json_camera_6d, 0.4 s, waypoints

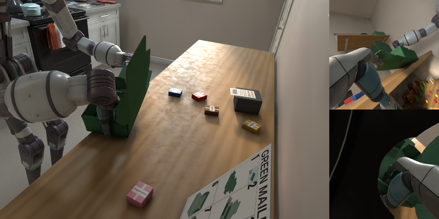R -206 64 883, -7 85 52, 10 -51 85, 48, tips 21 26 153, 30 97 154, 6 91 154. L -180 -145 1244, 17 91 -39, -20 42 89, 119, tips 21 14 151, 30 -130 154, 6 -131 154. Base. Camera 1416, 7 -85 -52
{"right": {"position": [-0.206, 0.064, 0.883], "rotation": [-0.993, -0.110, 0.046, 0.097, -0.513, 0.853], "gripper": 0.048, "thumb": [0.021, 0.026, 0.153], "index": [0.030, 0.097, 0.154], "middle": [0.006, 0.091, 0.154]}, "left": {"position": [-0.180, -0.145, 1.244], "rotation": [-0.964, 0.078, -0.252, -0.198, 0.418, 0.887], "gripper": 0.119, "thumb": [0.021, 0.014, 0.151], "index": [0.030, -0.130, 0.154], "middle": [0.006, -0.131, 0.154]}, "base": [0.000, 0.000, 0.000]}

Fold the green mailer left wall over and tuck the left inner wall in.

{"right": {"position": [-0.206, 0.064, 0.883], "rotation": [-0.993, -0.110, 0.046, 0.097, -0.513, 0.853], "gripper": 0.080, "thumb": [0.021, 0.008, 0.154], "index": [0.030, 0.110, 0.155], "middle": [0.006, 0.111, 0.155]}, "left": {"position": [-0.180, -0.145, 1.244], "rotation": [-0.964, 0.078, -0.252, -0.198, 0.418, 0.887], "gripper": 0.119, "thumb": [0.021, 0.014, 0.152], "index": [0.030, -0.130, 0.154], "middle": [0.006, -0.130, 0.154]}, "base": [0.000, 0.000, 0.000]}
